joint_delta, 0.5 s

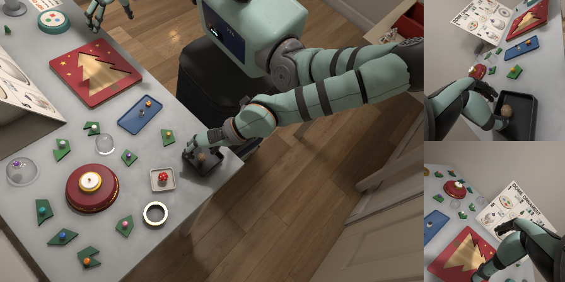R joints 132 72 -66 132 -129 117 -129, 459 -112 198, 0 0 -100, 100 0 0, 81, tips 13 -10 103, 18 89 104, 3 90 105. L joints 27 141 -12 143 100 -17 39, 438 246 54, 0 0 -100, -87 50 0, 42, tips 12 -12 104, 18 -67 105, 3 -66 105. Torso joints 76. Base. Camera 754 443 725, -45 -26 -85, -74 64 20

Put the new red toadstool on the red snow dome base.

R498500500501499498501500 L426425628422590385469501t500500500i500500500m500500500 T501 B500500500
